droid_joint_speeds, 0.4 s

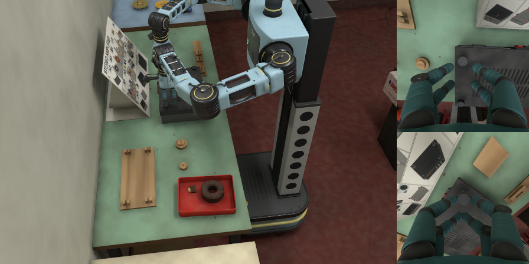R joints 77 49 -80 106 82 -92 -160, 465 -193 952, 0 0 -100, -82 -58 0, 18, tips 18 -16 131, 19 19 131, -19 4 130, -19 -7 131. L joints 82 22 -86 94 82 -91 164, 456 30 951, 0 0 -100, 3 -100 0, 32, tips 19 24 131, 19 -24 131, -19 -23 131, -19 24 131. Torso joints 720. Base. Camera 428 1248 2030, -5 -68 -73, -99 11 -4

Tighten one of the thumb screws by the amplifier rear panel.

[-0.01, 0.00, -0.01, -0.02, 0.02, 0.03, -0.02, 0.97, 0.000, 0.000, 0.000, 0.000, 0.000, 0.000, 0.000, 0.000, 0.000, 0.000, 0.000, 0.000, 0.00, 0.00, 0.00, 0.00, 0.00, 0.00, 0.00, 0.72, 0.000, 0.000, 0.000, 0.000, 0.000, 0.000, 0.000, 0.000, 0.000, 0.000, 0.000, 0.000, 0.001, 0.000, 0.000, 0.000]
